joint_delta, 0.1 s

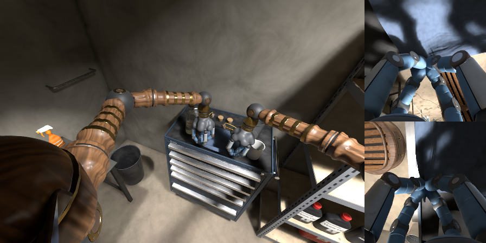R joints 23 82 -97 80 95 -81 101, 713 -15 1005, -17 12 -98, 69 -70 -21, 6, tips 0 -13 175, 12 1 174, 2 13 174, -11 -2 174. L joints 37 84 -101 83 99 -82 166, 714 174 1006, -20 -12 -97, 51 -86 0, 5, tips 0 13 175, 11 3 174, -2 -12 174, -12 0 174. Torso joints 445. Camera 117 37 1698, 69 32 -66, 42 -91 0

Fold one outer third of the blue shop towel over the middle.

R508497496521532483510494t500505497i491499495m498492496r509502495 L507503490518532479489495t500496498i491497496m502508496r509500496
